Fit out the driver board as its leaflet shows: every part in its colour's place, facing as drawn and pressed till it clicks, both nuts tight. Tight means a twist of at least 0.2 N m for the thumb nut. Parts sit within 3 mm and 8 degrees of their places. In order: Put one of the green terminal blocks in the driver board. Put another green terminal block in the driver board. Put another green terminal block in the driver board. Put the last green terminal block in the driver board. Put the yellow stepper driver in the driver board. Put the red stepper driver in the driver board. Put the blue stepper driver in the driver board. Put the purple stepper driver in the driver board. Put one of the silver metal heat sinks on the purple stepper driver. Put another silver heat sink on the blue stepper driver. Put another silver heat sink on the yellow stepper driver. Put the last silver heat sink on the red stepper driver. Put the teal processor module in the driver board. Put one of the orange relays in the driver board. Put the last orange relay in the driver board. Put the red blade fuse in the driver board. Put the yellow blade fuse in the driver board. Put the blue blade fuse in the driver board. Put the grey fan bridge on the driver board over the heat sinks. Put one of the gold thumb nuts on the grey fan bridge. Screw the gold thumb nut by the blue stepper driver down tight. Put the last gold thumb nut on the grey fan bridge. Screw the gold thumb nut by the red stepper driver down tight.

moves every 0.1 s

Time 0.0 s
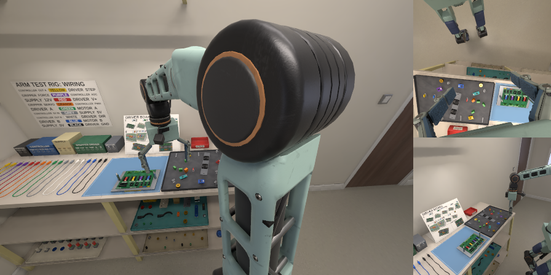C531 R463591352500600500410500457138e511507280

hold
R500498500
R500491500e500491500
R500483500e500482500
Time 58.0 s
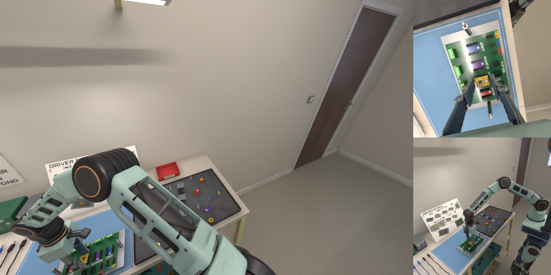C531 R376672308501600501543501410042e448553304

R510467508500502500500
R521470515500504500500
R531480524500507500500
R539493530500509500503
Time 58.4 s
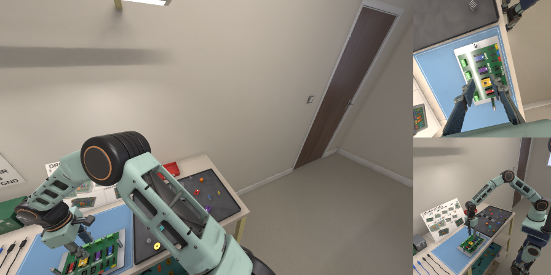C531 R384660314500600502538502407042e457542305

R542501533500509499500e527485516
R542502533499509499500e526488516
R542502533499509500500e525488513
R542502533500509500500
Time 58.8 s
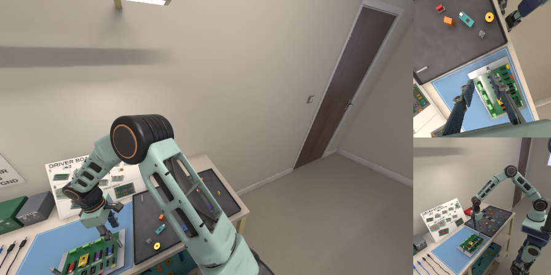C531 R402660328500600501524501403045e469535311

R543502533500509499500
R542502533500509499500
R542502533500509500500
R542502532500509500503
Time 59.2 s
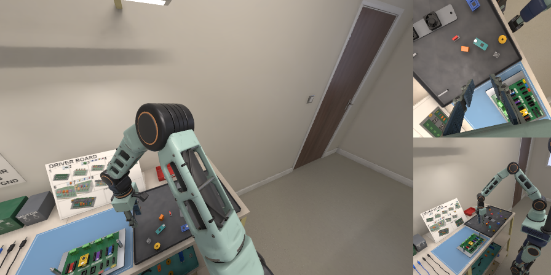C531 R421661343500600501511501401045e479531316

R543502533500509499500
R543502533500509499500
R542502533500509500500
R542502532500509500500
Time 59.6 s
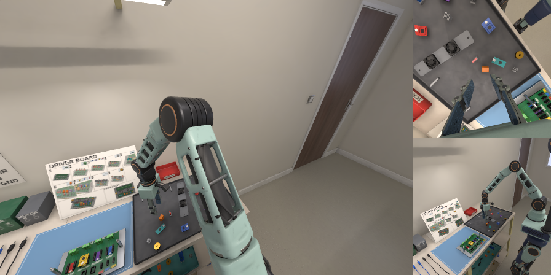C531 R440662357500600501497501400048e489529320

R542502532500509500500
R542502533500509500500
R542502533500509500500
R541502532500509499503
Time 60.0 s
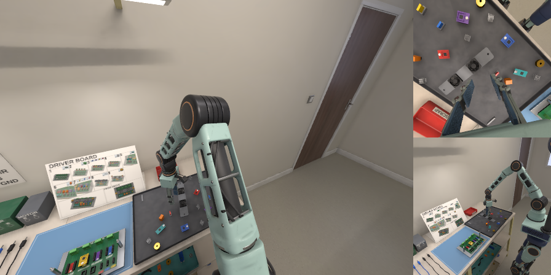C531 R458663371500600500483500401048e499530325

R542502532500509499500
R543502533500509500500
R542504533500510500500
R538507530500509500500
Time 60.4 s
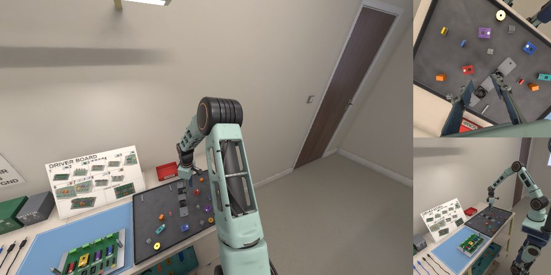C531 R476664386500600500469500405051e507533330

R526513520500505500500
R514517510501502500500
R504513504501501499500
R500506501
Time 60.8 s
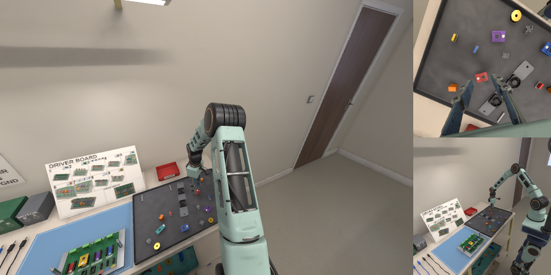C531 R484670391500600500464500407051e510538335

hold
hold
hold
R500509500
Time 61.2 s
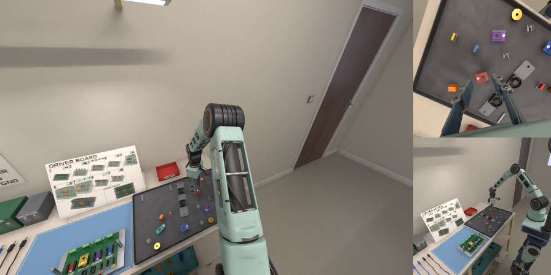C531 R484670391500600500464500407051e510538335

R501518500500501500500
R501520501
R500515501
R500509499
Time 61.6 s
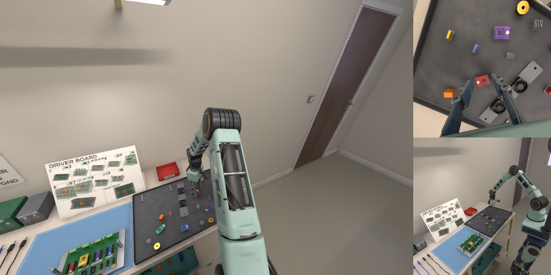C531 R484677392501600500463500407051e509542338

hold
R500501500
hold
R499500500500500500460
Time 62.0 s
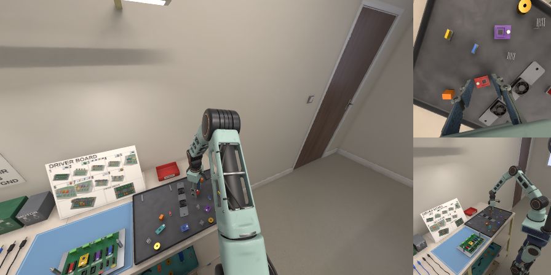C531 R484678391500600500463500407051e508542339

R500500500500500500460
R500500500500500500460
R500500500500500500461
hold
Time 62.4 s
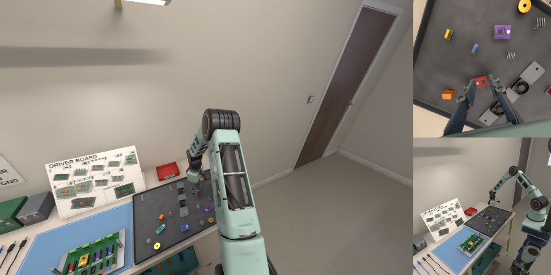C531 R484678391500600500463500407034e508542339

hold
hold
hold
R500487500
R499474499
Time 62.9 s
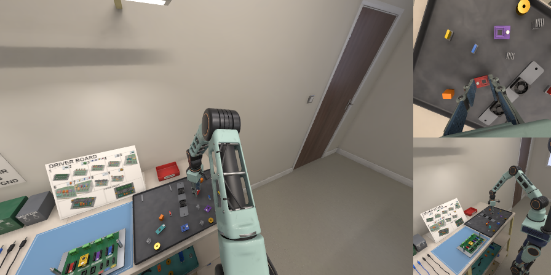C531 R484676391501600500463500407034e509541337

R494467495500502500500
R488468490500505500500
R481476486499510500500
R476486482499515500500
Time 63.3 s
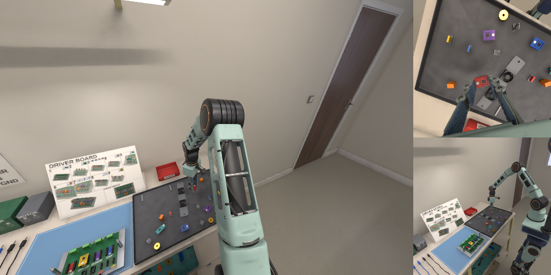C531 R479663388500600500456500410034e507533330

R472495479499518500500
R469498477500518500500
R468498477500518500500
R467498476500518501500
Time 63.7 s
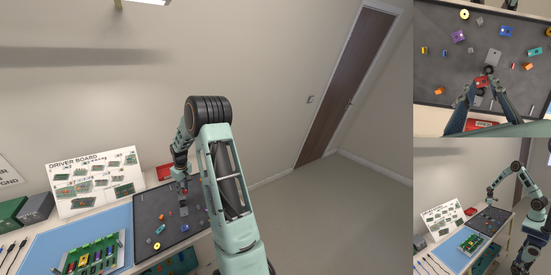C531 R466662378500600500433500426034e498530324

R468499476500518501500
R468499476499518500500
R468499476499518500500
R467499476500518500500
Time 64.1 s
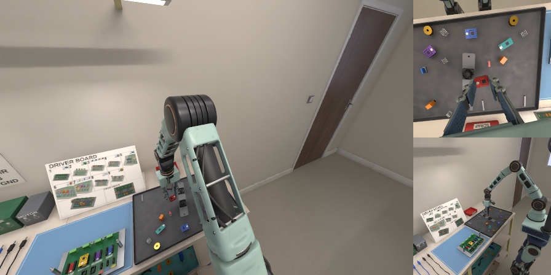C531 R452661367500600500415500447034e489528318

R468499476500517500500
R468499476500517500500
R468499476500518501500
R468498476500518501500
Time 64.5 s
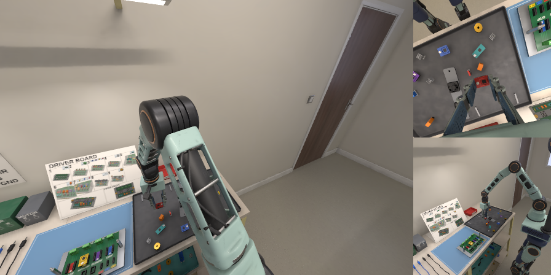C531 R438661357500600500404500471034e480528312

R468498476500518500500
R468499476500518500500
R468499476500518500500
R469499476500518500500
